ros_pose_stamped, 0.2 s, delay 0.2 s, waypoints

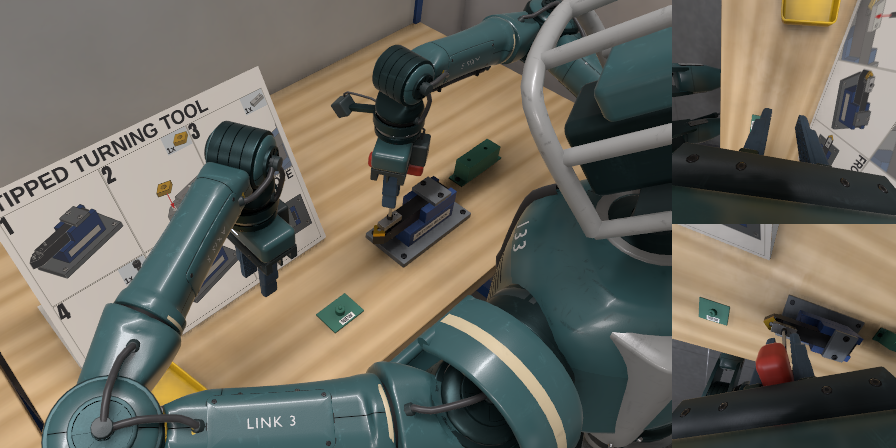R 366 -15 133, 0 0 -100, 53 -85 0, 17. L 366 235 150, 0 0 -100, 100 -1 0, 32. Base. Camera -57 495 785, 49 -46 -74, -68 -73 1
right_pose: {position: {x: 0.3662, y: -0.0148, z: 0.1326}, orientation: {x: -0.962, y: -0.275, z: 0.001, w: 0.002}}
right_gripper: {position: 0.0170}
left_pose: {position: {x: 0.3658, y: 0.2350, z: 0.1498}, orientation: {x: -0.709, y: -0.705, z: -0.001, w: 0.000}}
left_gripper: {position: 0.0315}
base: {forward: 0.0000, left: 0.0000, turn_left: 0.000}

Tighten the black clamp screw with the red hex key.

right_pose: {position: {x: 0.3669, y: -0.0155, z: 0.1296}, orientation: {x: -0.986, y: 0.166, z: 0.001, w: 0.002}}
right_gripper: {position: 0.0000}
left_pose: {position: {x: 0.3656, y: 0.2341, z: 0.1497}, orientation: {x: -0.709, y: -0.705, z: 0.001, w: -0.001}}
base: {forward: -0.0006, left: -0.0003, turn_left: 0.000}
